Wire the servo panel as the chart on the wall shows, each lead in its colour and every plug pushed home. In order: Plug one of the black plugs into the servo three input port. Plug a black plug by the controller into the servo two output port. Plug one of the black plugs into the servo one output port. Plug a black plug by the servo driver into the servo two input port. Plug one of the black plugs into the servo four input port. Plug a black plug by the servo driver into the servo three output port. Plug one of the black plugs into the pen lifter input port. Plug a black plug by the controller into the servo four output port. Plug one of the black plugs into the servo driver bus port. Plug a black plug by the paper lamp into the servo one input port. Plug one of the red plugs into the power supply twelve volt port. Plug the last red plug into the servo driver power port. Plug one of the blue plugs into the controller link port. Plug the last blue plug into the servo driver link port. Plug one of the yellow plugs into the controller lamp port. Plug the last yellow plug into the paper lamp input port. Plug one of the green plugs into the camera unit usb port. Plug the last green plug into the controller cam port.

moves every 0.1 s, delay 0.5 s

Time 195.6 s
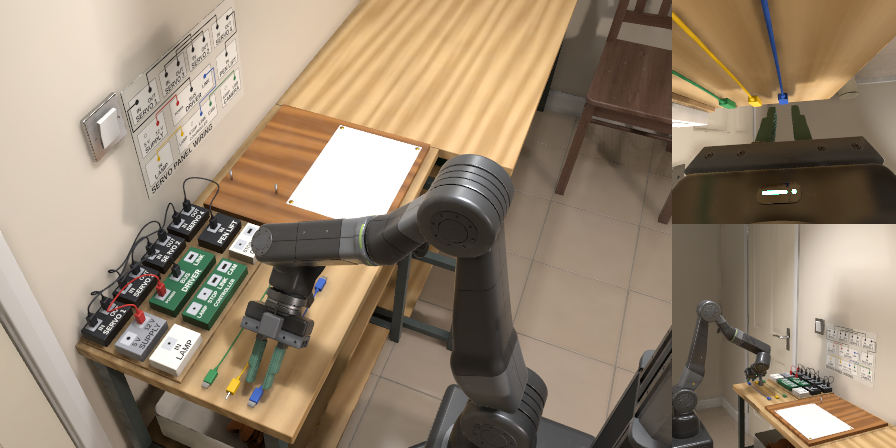C547 R468758398469564430592500460021e541653402

hold
hold
hold
hold
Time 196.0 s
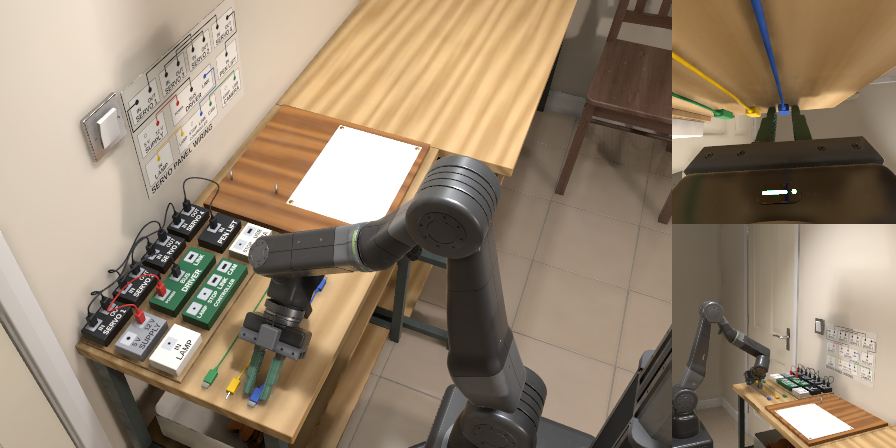C547 R467762396469564430591500459021e538654403

hold
hold
hold
R501489497501500501500
R501478494503499503500
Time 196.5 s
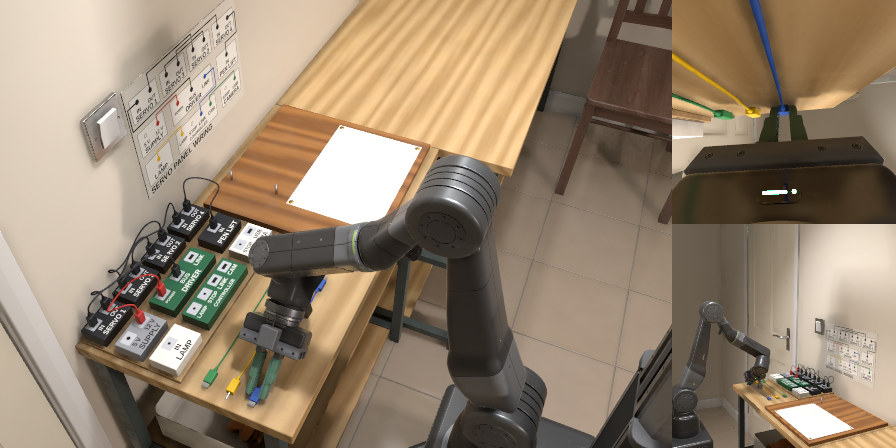C547 R467762396469564430591500459014e538654403

R501468485506497506500
R501465477509496509500
R502466471512495511500
R502469470513494512500
R500473471513494511500
R497476474513493511500
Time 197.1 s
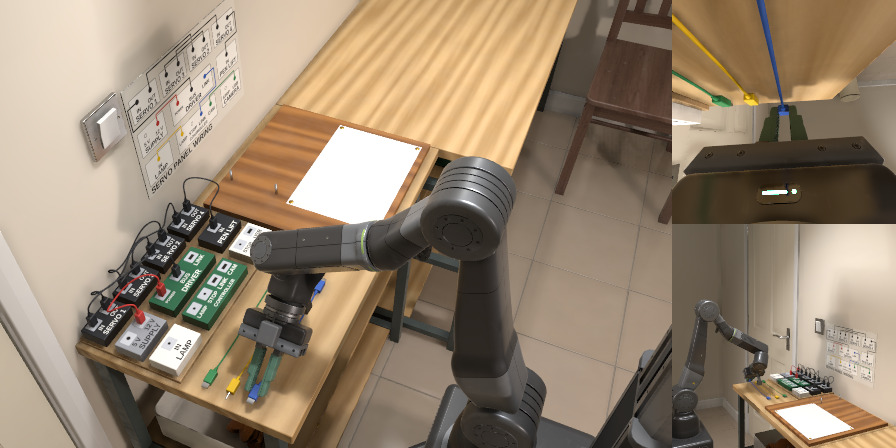C547 R467754393468566432592506461014e546651398

R493480480514493511500
R488483487514493510500
R481487496514492509500
R474491505515491509500
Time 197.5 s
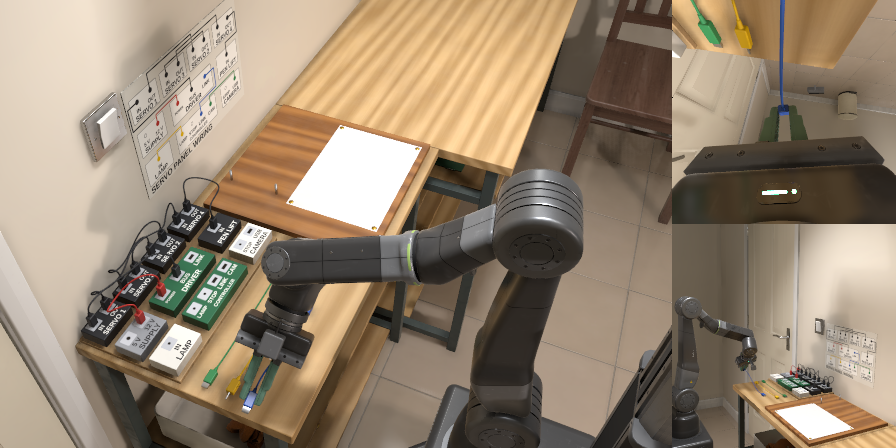C547 R467742382462572441592525471014e561648390

R467496516515491508500
R463500525514491507500
R466502533514491506500
R473502537515491506500
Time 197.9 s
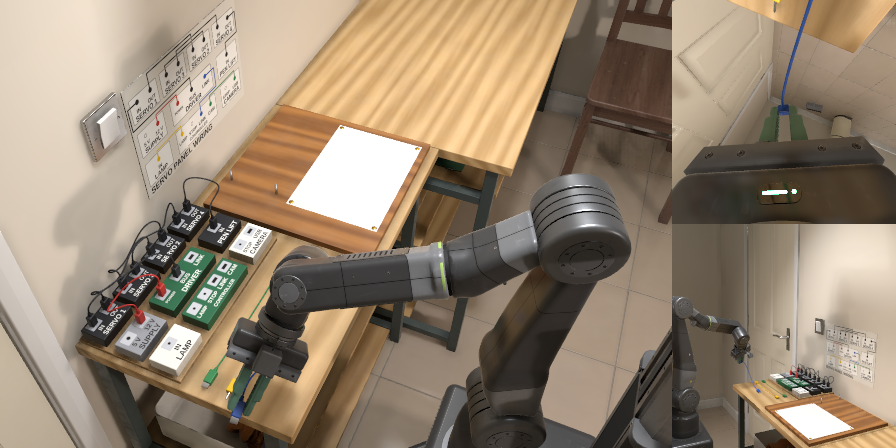C547 R463734375457577452590543488014e572648388

R480502539516490506500
R485502539516490506500
R491501540516491505500
R495501541516491504500
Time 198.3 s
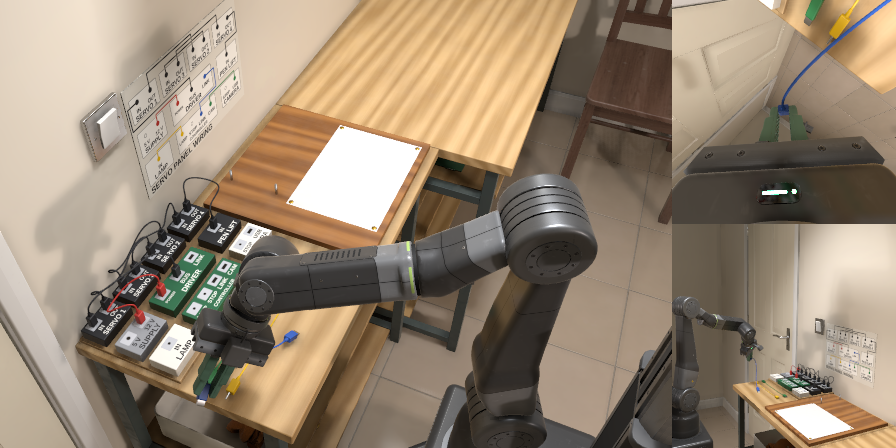C547 R447733385454582465584553513014e559648388

R497500541517491504500
R499500541517491504500
R502500541516491503500
R503501541516491503500
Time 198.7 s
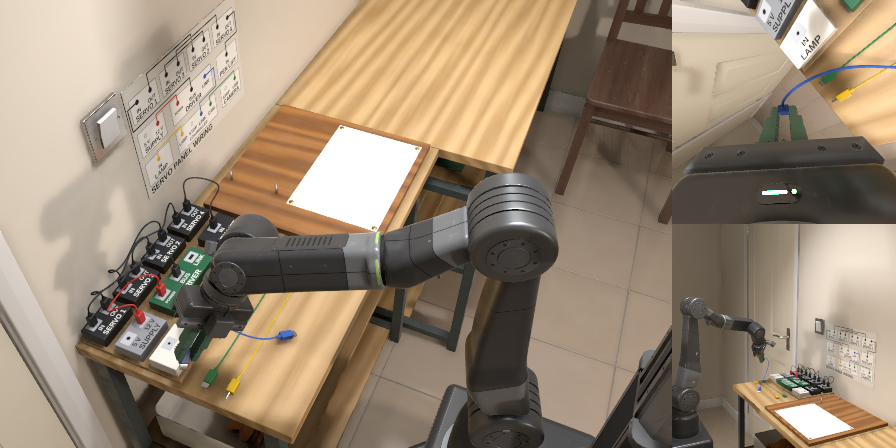C547 R440734402452585477576553538014e552649390

R503502540517491503500
R504503539517491502500
R505504537517491502500
R506506535517491502500
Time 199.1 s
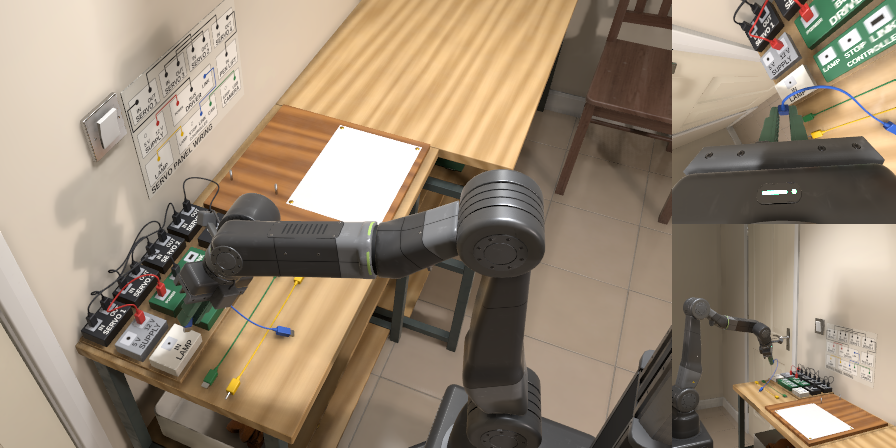C547 R440734417450586489567547558014e550650392

R508509531517492502500
R509512527517493502500
R508517523517493503500
R506522520515493503500
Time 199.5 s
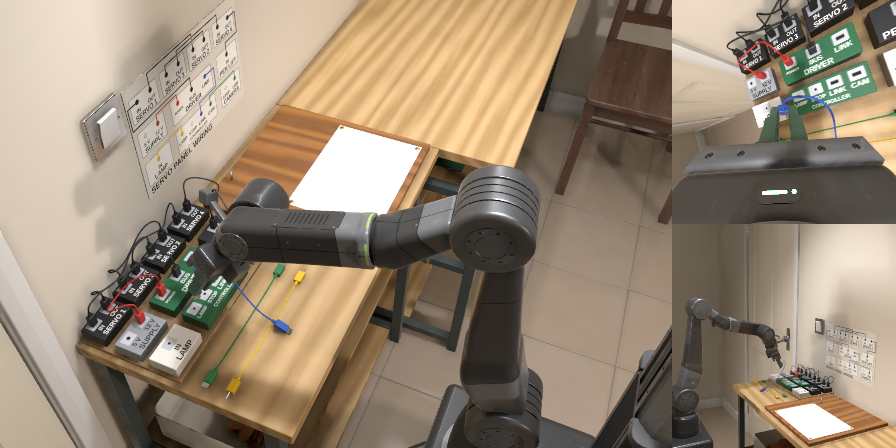C547 R441735437447585505555530578014e549650394

R500523516511496502500
R496519511506498501500
R496511504
R499502501501500500500
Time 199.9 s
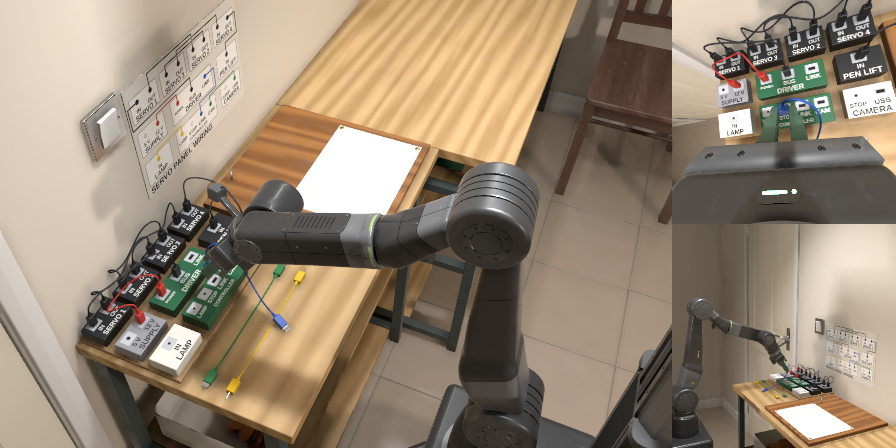C547 R444739448444581517545513588014e549650395

hold
hold
hold
hold
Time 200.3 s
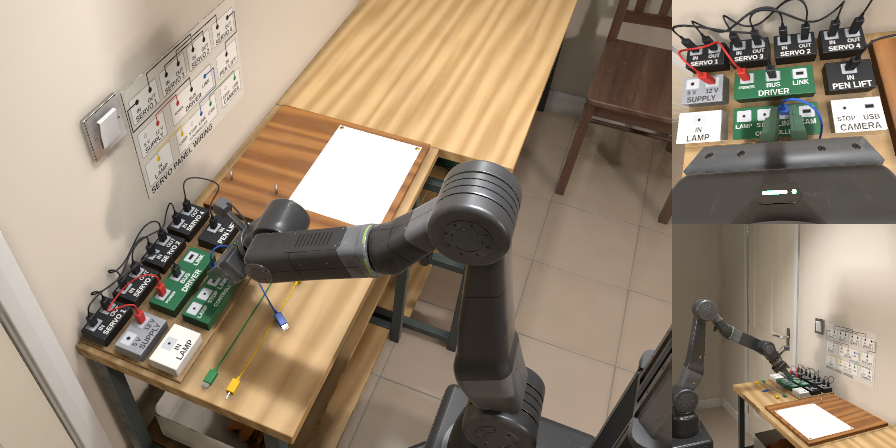C547 R444749454441577524540501592014e543652398

hold
R501501500
R501502500
R500503500
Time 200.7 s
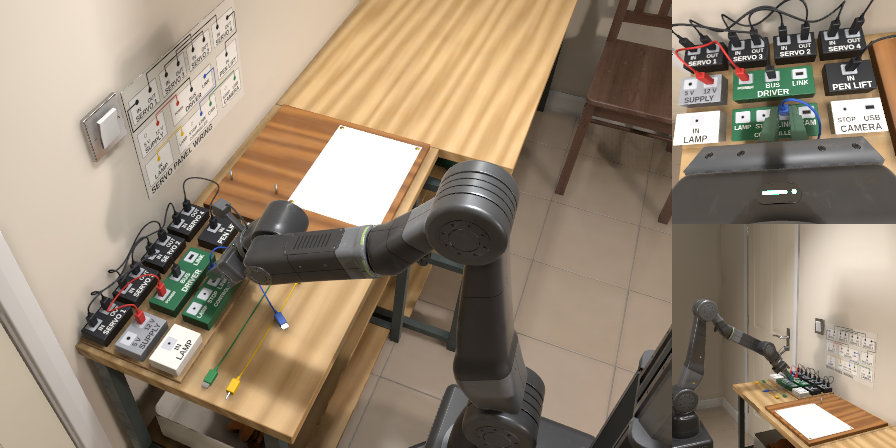C547 R444749454441577525540501592014e543652398

R500503499
R501504499
R501505500
R501506500
R501507500
R501509500
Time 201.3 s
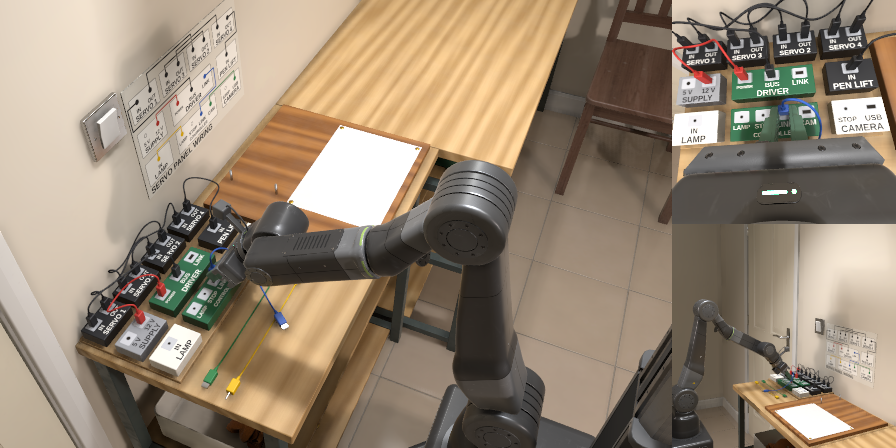C547 R444750454441577525540501592014e543652398

R501510500
R500512500
R500510500
R501512500
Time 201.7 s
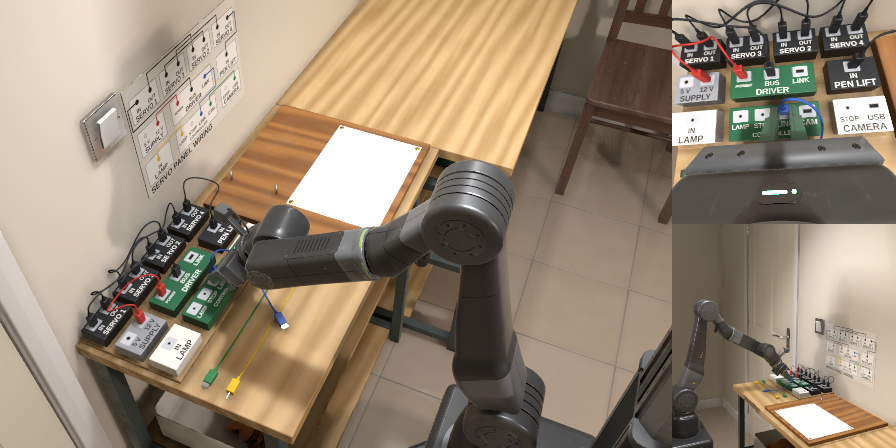C547 R444751454440576525540501592014e542652399

R500515500
R500517500
R500501500499500498500
hold
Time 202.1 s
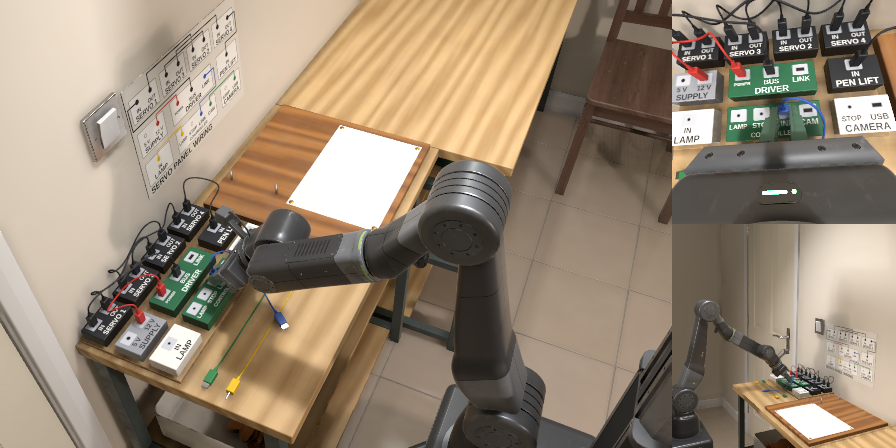C547 R444752454439575526540501592014e541653399

hold
hold
hold
hold
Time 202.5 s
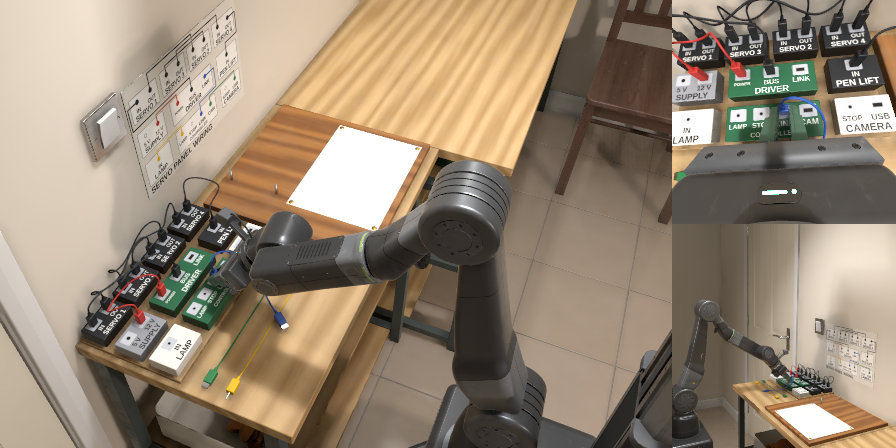C547 R444753454439575526540501592014e541653399

R501500500500500499510
hold
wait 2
R503496499499500499500
R509488496497501498500
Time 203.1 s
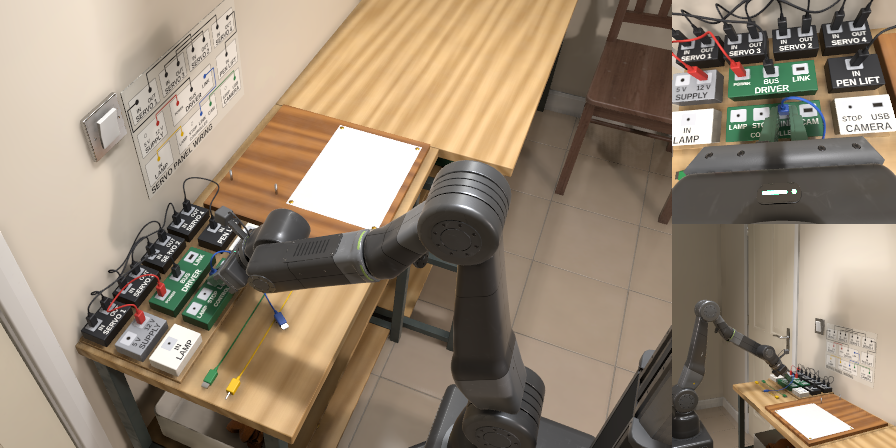C547 R444753454440576525540501592014e541653399

R516480493494502496500
R522475491490503492500
R524475490488503490500
R523479490487504489500
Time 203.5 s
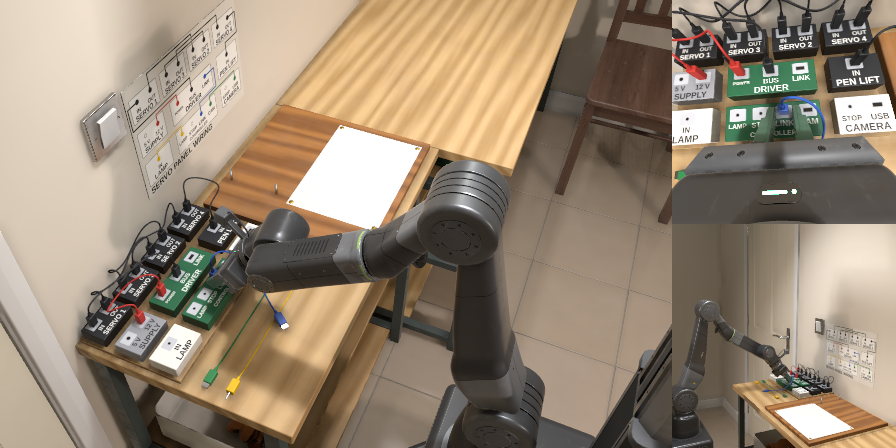C547 R444753454441577525540501592024e541652399

R519486492487504488500
R515492494487504487500
R512498494487505487500
R511501495487505487500
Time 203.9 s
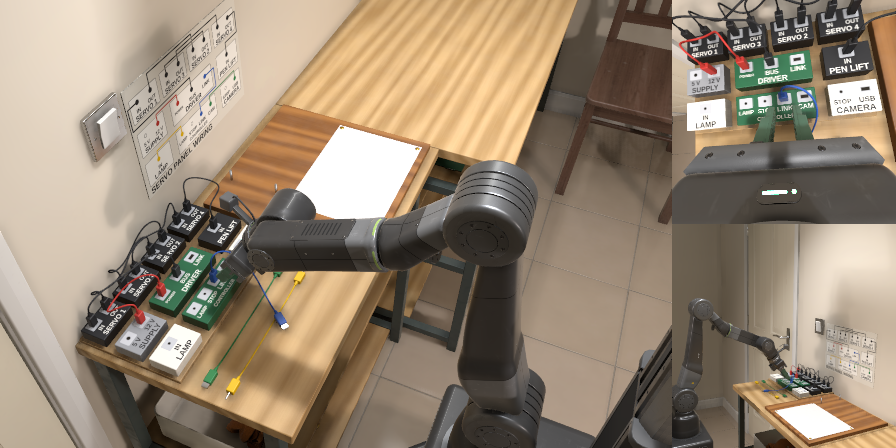C547 R451744451448584518543507590024e548651397

R509502496487505487500
R509503496487505487500
R509503497488505487500
R509503496489504487500
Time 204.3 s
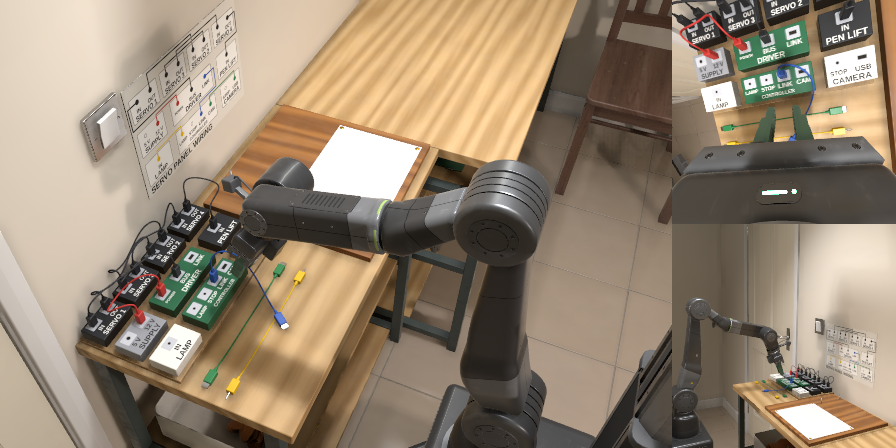C547 R459739447466594502552517584024e550650397

R508503496489504486500
R508503496489505486500
R509503496489505486500
R509503496490505486500
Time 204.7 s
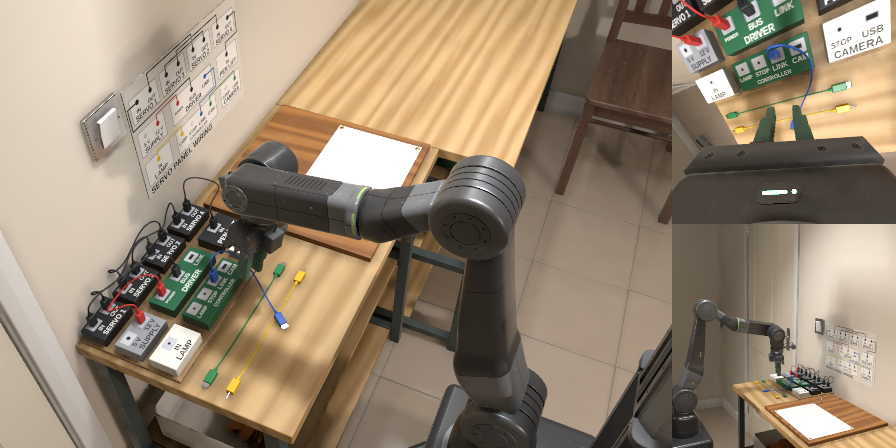C547 R462740446482598488560521577024e545652400

R509504496490504485500
R509505496490504485500
R508506495491504485500
R508509495491504485500
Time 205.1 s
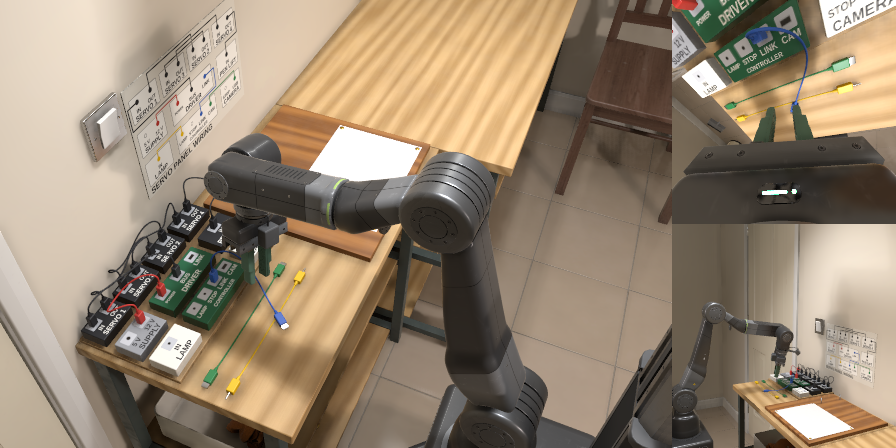C547 R466742444500596472569520569024e536655406

R508513494491504485500
R508517494492504485500
R507518494493503487500
R505517495495502490500
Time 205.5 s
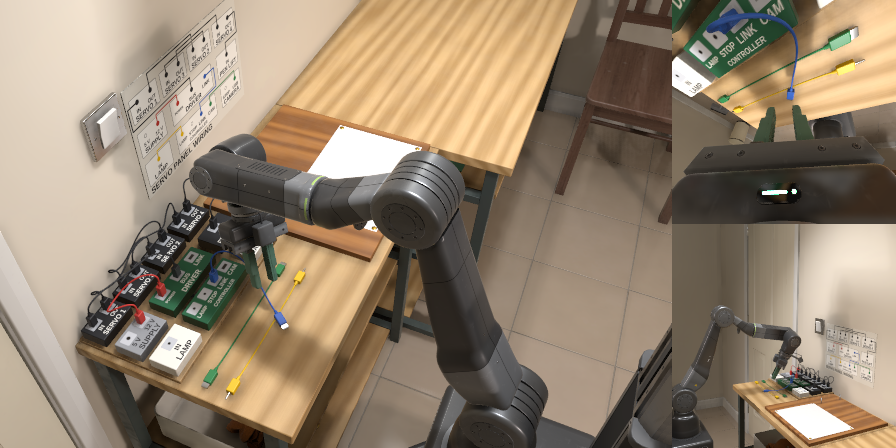C547 R469744442518589458577514562024e528659411

R503512496497501494500
R502505498498501497500
hold
hold
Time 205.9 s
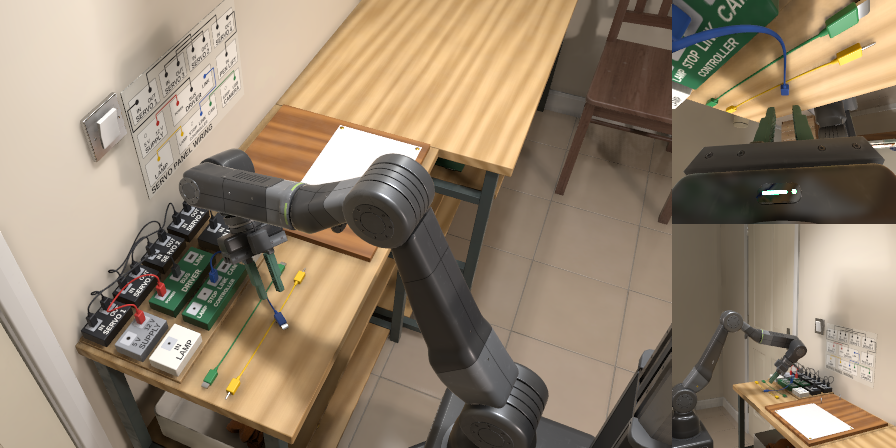C547 R472750440534577446583503556024e519665417

hold
hold
hold
R500500499
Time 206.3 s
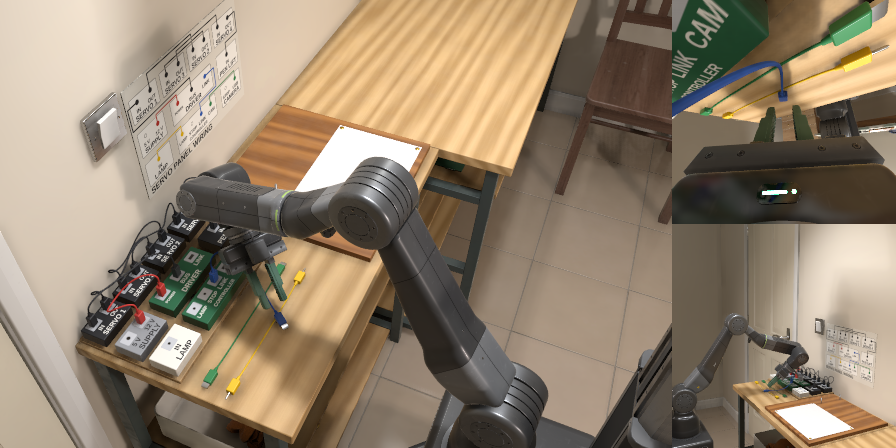C547 R473754439539571441584499554024e514669420

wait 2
R501499499
hold
R501500499
R503507496
R505514492500501499500
R506516491
R505515493
R503509496
hold
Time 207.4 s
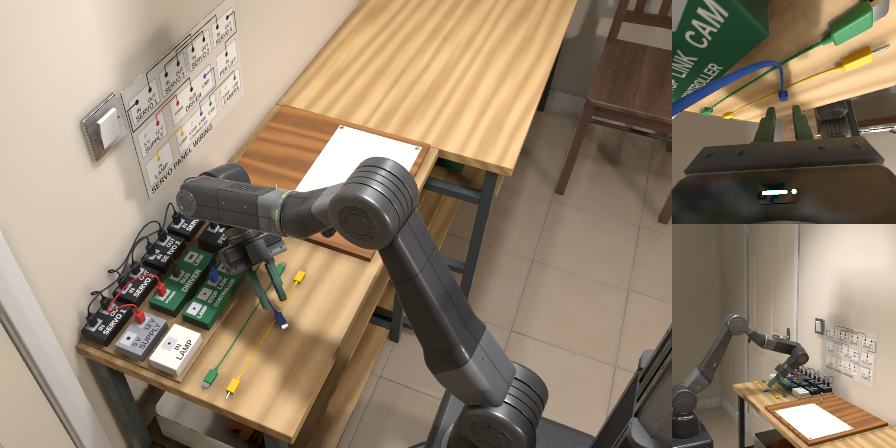C547 R473754439539571442584499554024e514669420

hold
R501500500500500500476
hold
hold
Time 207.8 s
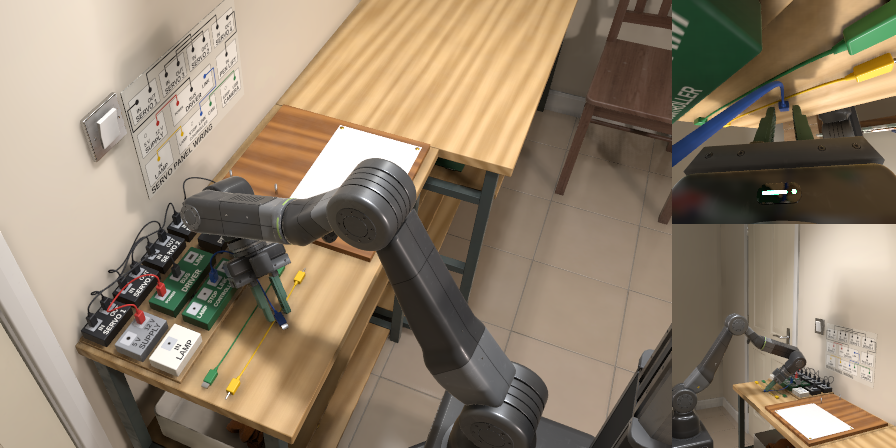C547 R475761436539571441584498553024e513670419

hold
hold
hold
hold
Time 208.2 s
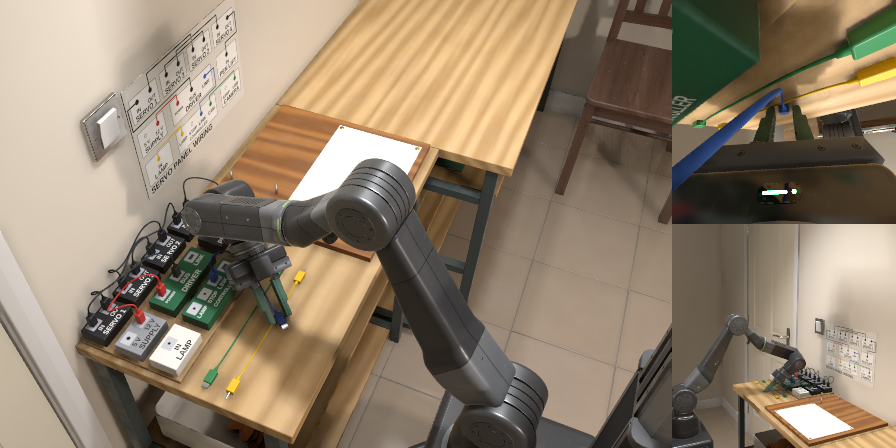C547 R475761436539571441584498554024e513670420

hold
R501490499502500503500
R501480500504499506500
R501471501506498511500
R498470503507497514500
R496474505508496515500
R493481507509496515500
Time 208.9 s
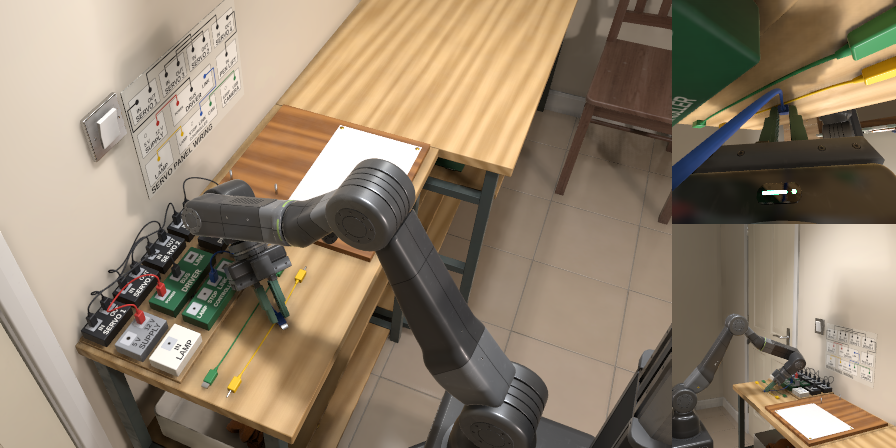C547 R475761436539571441584498553014e513670420

R491487508509496515500
R490491509510495515500
R488496510510495515500
R486498511510496515500
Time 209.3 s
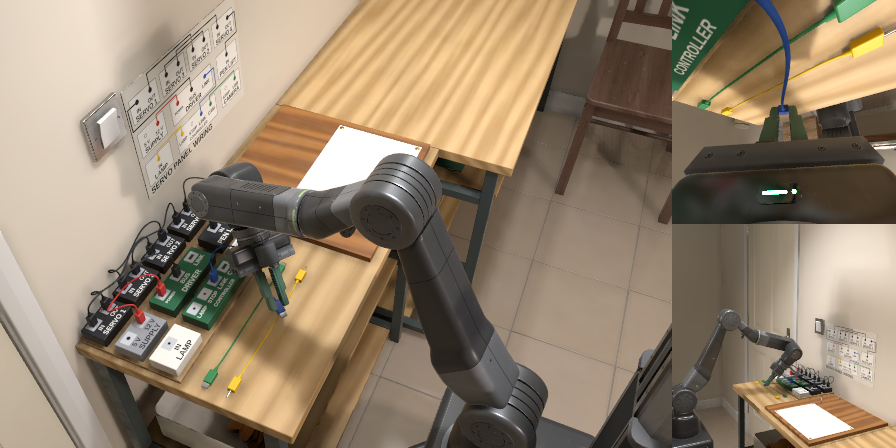C547 R475750437527582449582508557014e525661413

R485499512511496515500
R484499513511495515500
R482499513511495515500
R480498514512495514500
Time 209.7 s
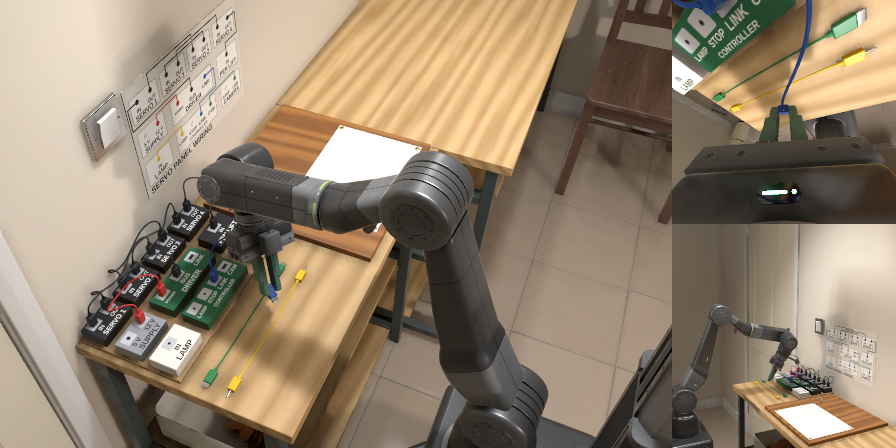C547 R470745441511592463575516564014e533657408

R479498515512495514500
R478498516512495514500
R476498517513495514500
R474498517513496513500
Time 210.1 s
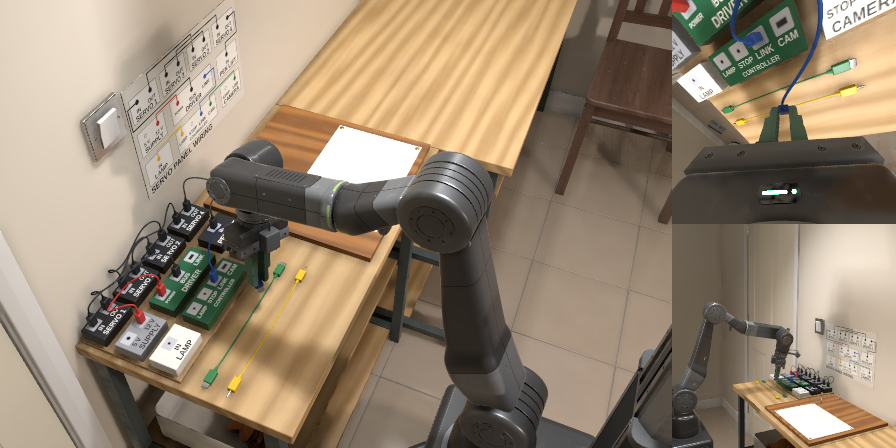C547 R464745445495597476568521571014e536655406

R474499517513496513500
R474500517513496513500
R474502517514496513500
R474504516514496512500
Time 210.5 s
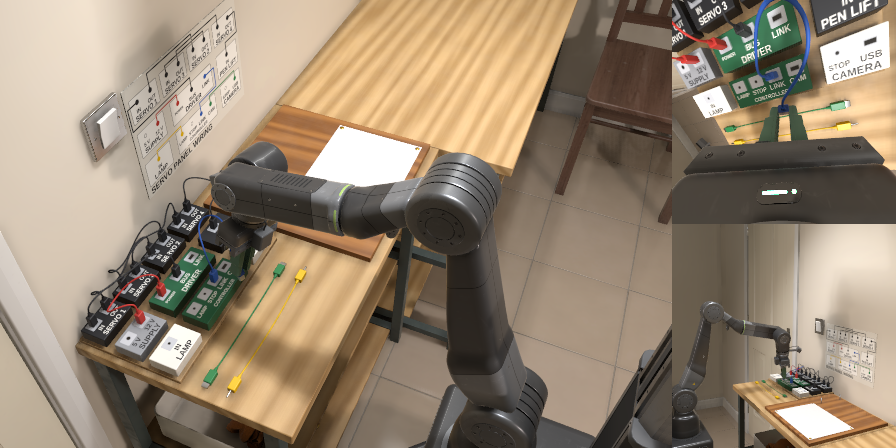C547 R455744452476597492557521579014e538654404

R476506514514496511500
R480508513513496510500
R485508510510497509500
R490507506507498507500
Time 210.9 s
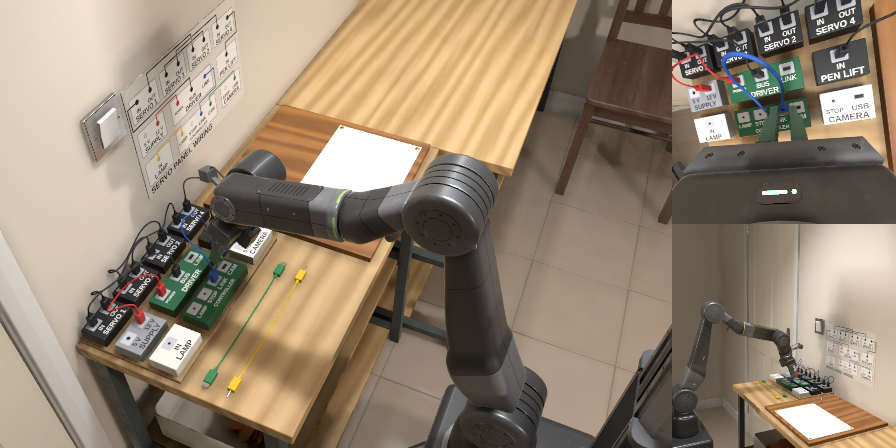C547 R442744461456589510547514587014e536655404

R496505502
R499501500502500501500
hold
R501499499
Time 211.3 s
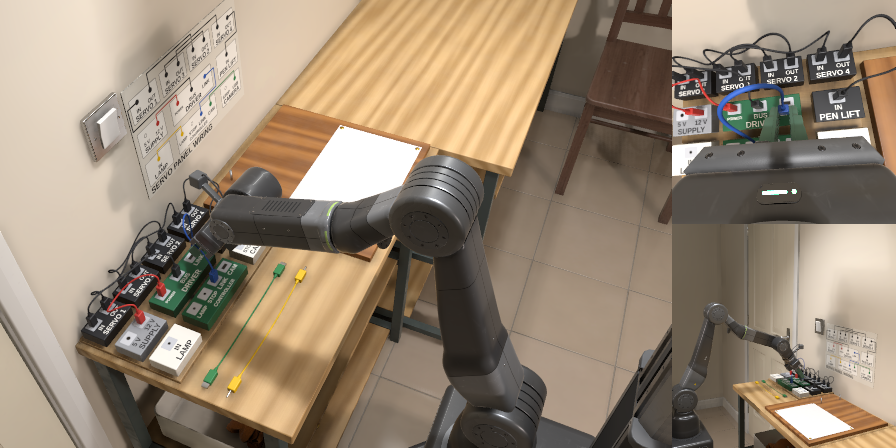C547 R433747466444580522541504591014e533656405

hold
R501501500
R502502500
R502503499
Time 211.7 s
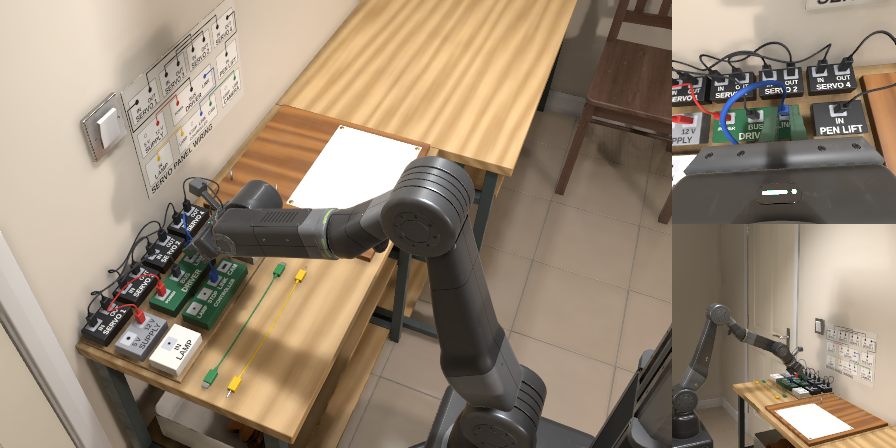C547 R430749468438574527539500592014e531657406

R501503499
R500504499
R501505500
R500506500
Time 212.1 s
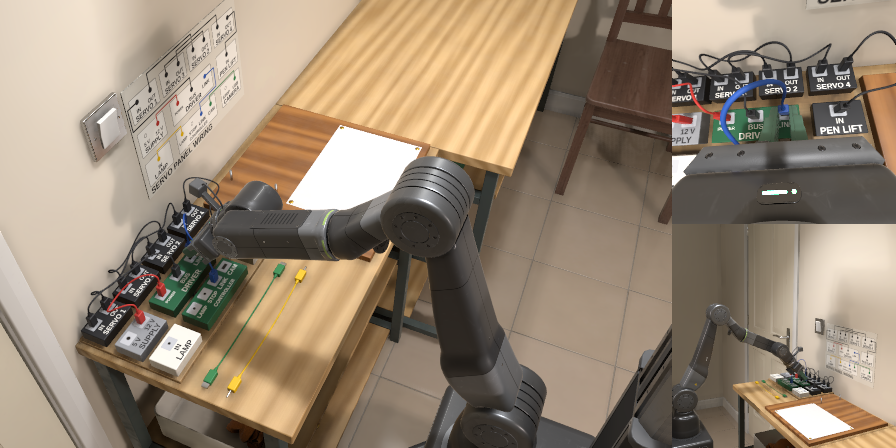C547 R430749468439574527540500592014e530657406

R500507500
R500509500
R500511500499500499500
R500513500
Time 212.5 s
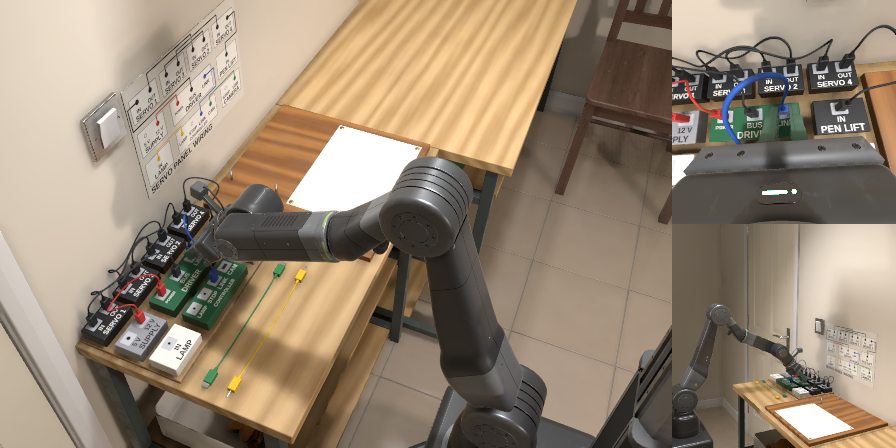C547 R431751468438574527540500592014e530657406

R500515500
R500517500
R500515500
R500500500499500498500
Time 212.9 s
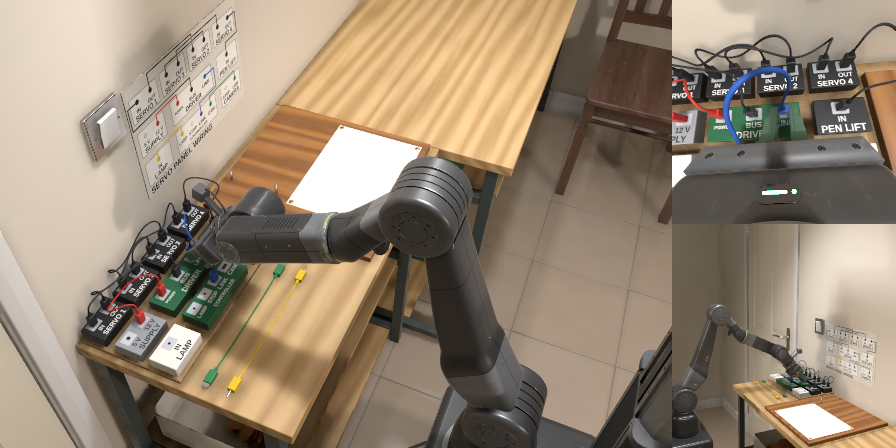C547 R431751468437573527540500592014e529658407

hold
hold
hold
hold
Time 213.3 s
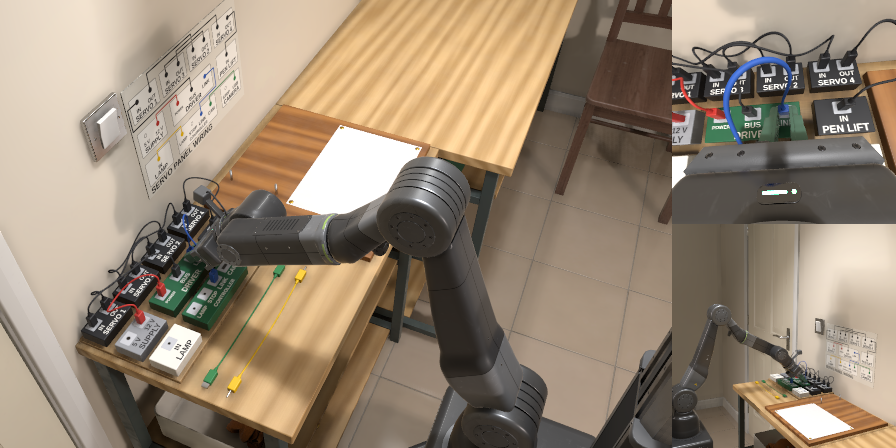C547 R431753468436572527539500592014e529658407

hold
R501501499500500499510
hold
hold
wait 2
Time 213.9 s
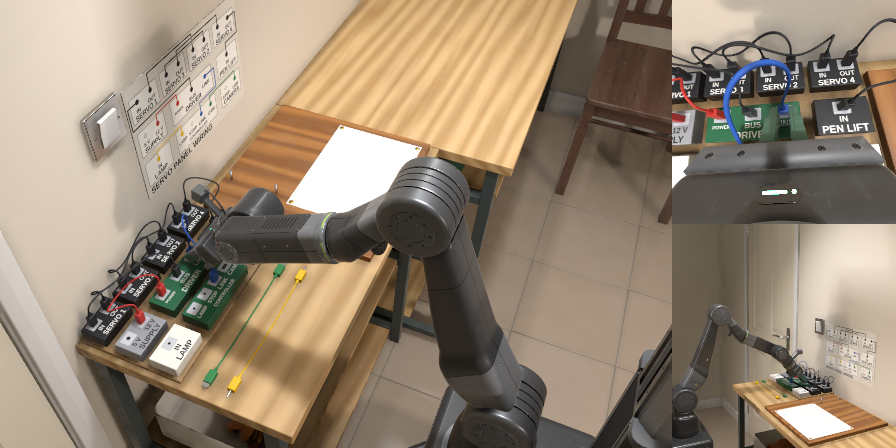C547 R430753468438574527539500592014e529658407

hold
R504495498498501500500
R510487496496502500500
R519477493494503501500
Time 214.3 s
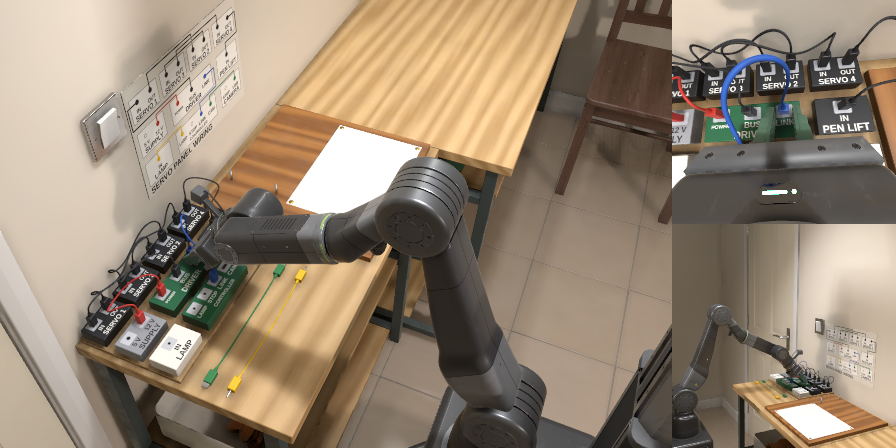C547 R431753468439574526539500592024e529658407

R526469489491504500500
R530465487488505500500
R530464487485507499500
R526470486483508499500
R520480483483508499500
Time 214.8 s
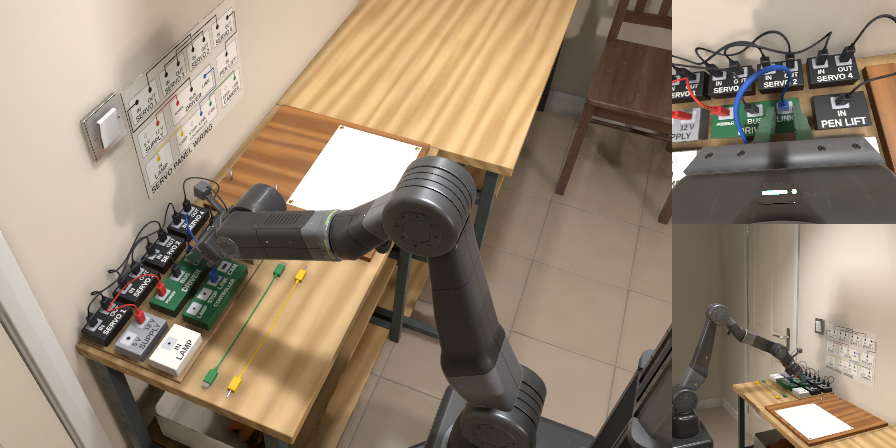C547 R434748466439575524542505591024e534656405

R515490481483508498500
R511496479483508497500
R508500478483508497497
R507503477483509497500
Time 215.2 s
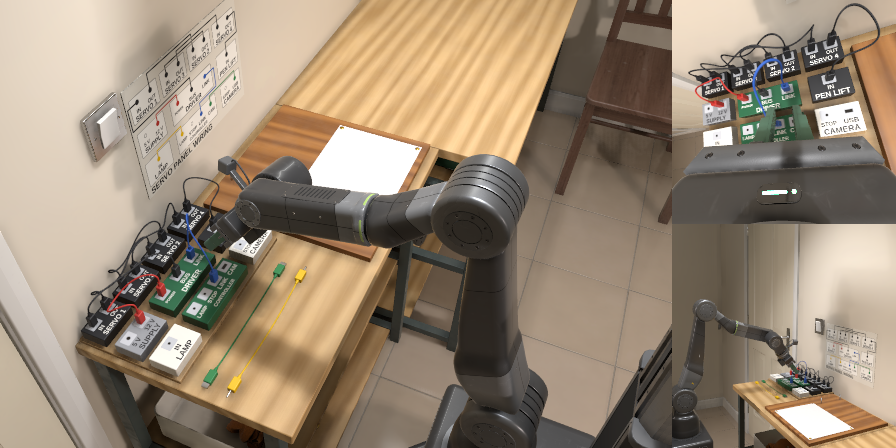C547 R447734461441580514551523583024e548651400

R506505477483509497500
R505506476484508496500
R505506476484508496500
R505506477484509495500
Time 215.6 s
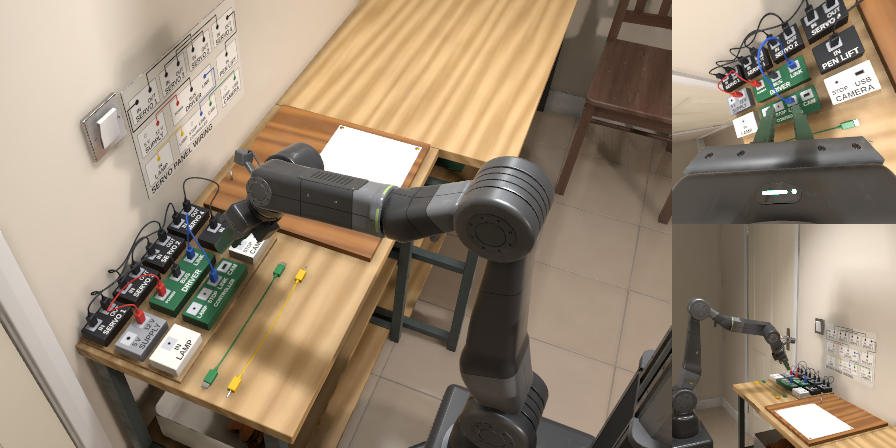C547 R452732452444583500561540568024e553650398

R505507478484509495500
R504507478484508495500
R505506478484508494500
R505506479484509493500
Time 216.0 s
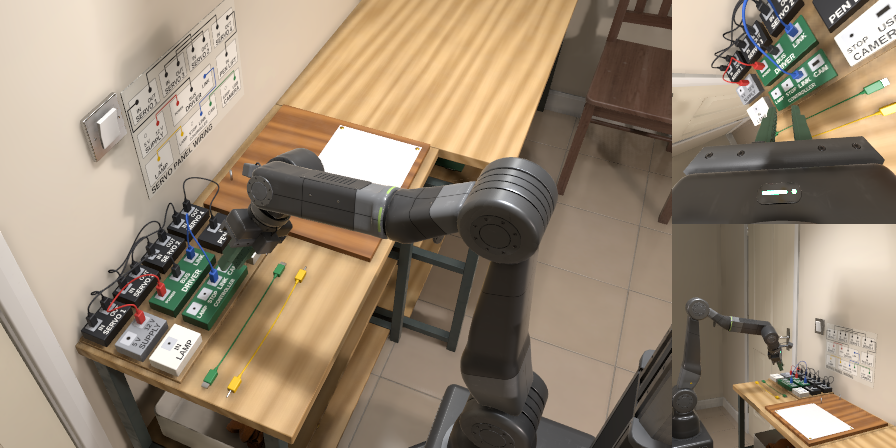C547 R453734443448584489570550551021e553650397

R504506479485509493500
R504505479485508493500
R504505479485508493500
R504506480485508493500
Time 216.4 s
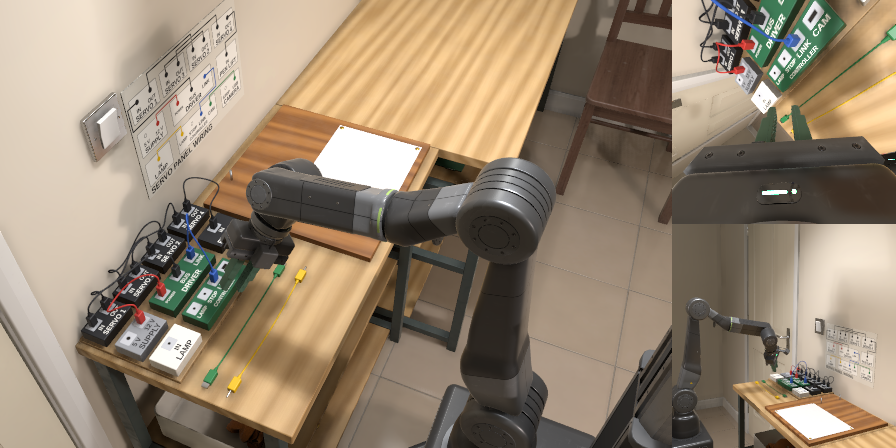C547 R455737432452584474580554525021e552650397

R504506480485508492500
R504506481485508491500
R504508481485508491500
R504509482486507491500
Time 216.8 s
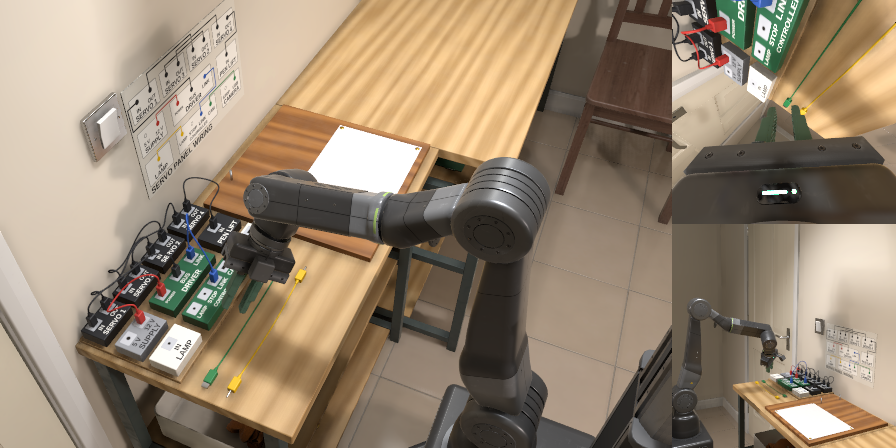C547 R457739424456582462587549505021e551650398

R503510483486507490500
R502512483486507490500
R501515485486507490500
R501516487487506490500
